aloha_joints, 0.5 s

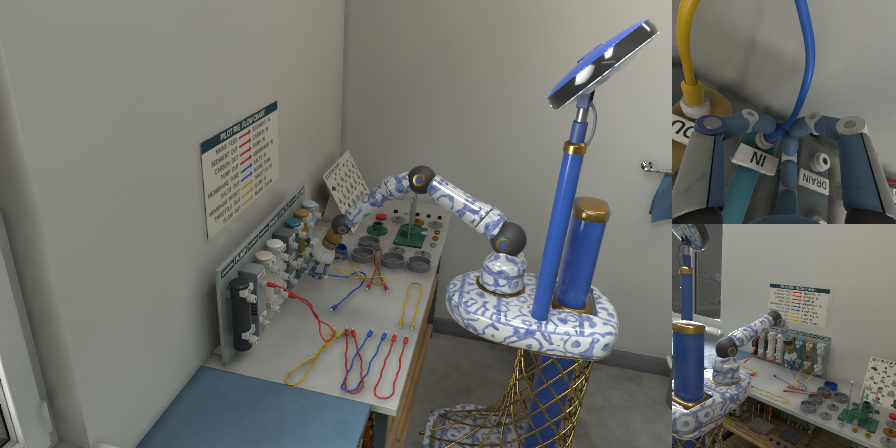R joints 15 60 20 76 -37 22 -70, 737 -34 80, 46 0 -89, -3 100 -2, 12, tips 0 -19 134, 12 7 132, -2 9 131. Torso joints 593. Base. Camera 151 1716 1158, 25 -87 -43, -96 -28 2
[0.268, 1.043, 0.349, 1.323, -0.642, 0.390, -1.222, 0.08, 0.000, -0.019, 0.134, 0.012, 0.007, 0.132, -0.002, 0.009, 0.131, 0.593, 0.000, 0.000, 0.000]

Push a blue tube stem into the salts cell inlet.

[0.292, 1.050, 0.385, 1.323, -0.684, 0.407, -1.337, 0.21, 0.000, -0.023, 0.133, 0.019, 0.011, 0.133, -0.018, 0.012, 0.133, 0.593, 0.000, 0.000, 0.000]
